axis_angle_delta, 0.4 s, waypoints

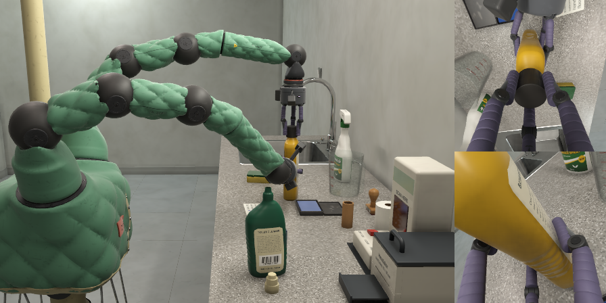R 672 306 97, 25 94 -24, 97 -26 1, 64. L 681 302 233, -1 -1 -100, -95 -30 1, 36. Camera 472 -1223 507, 0 98 -22, 100 0 -1

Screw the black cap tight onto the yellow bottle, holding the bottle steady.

right position: 0.0 0.0 -0.2; rotation: -0.33 0.90 -0.28 0.4; gripper: 5.0
left position: 0.0 0.0 -0.1; rotation: 0.02 0.00 -1.00 27.4; gripper: 0.0
